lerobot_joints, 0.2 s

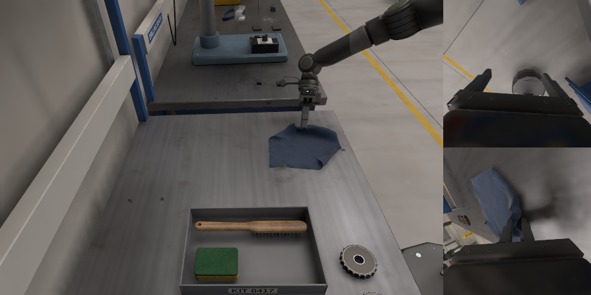R joints -17 59 39 129 -66 -25, 243 -674 923, 53 36 -77, -64 -43 -64, 18. L joints 44 9 54 10 -97 5, 641 234 995, 0 0 -100, 0 -100 0, 110. Torso joints 924. Camera 1010 -242 1547, -50 -57 -65, -72 69 -5
{"right_j1.pos": -17.3, "right_j2.pos": 58.8, "right_j3.pos": 39.1, "right_j4.pos": 129.1, "right_j5.pos": -65.7, "right_j6.pos": -25.0, "right_grip.pos": 16, "left_j1.pos": 44.0, "left_j2.pos": 8.6, "left_j3.pos": 53.6, "left_j4.pos": 10.3, "left_j5.pos": -96.6, "left_j6.pos": 5.3, "left_grip.pos": 100, "t1.pos": 924.0}

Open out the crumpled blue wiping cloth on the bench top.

{"right_j1.pos": -17.3, "right_j2.pos": 58.8, "right_j3.pos": 39.1, "right_j4.pos": 129.2, "right_j5.pos": -65.8, "right_j6.pos": -25.1, "right_grip.pos": 19, "left_j1.pos": 44.0, "left_j2.pos": 8.6, "left_j3.pos": 53.6, "left_j4.pos": 10.3, "left_j5.pos": -96.6, "left_j6.pos": 5.3, "left_grip.pos": 100, "t1.pos": 924.0}
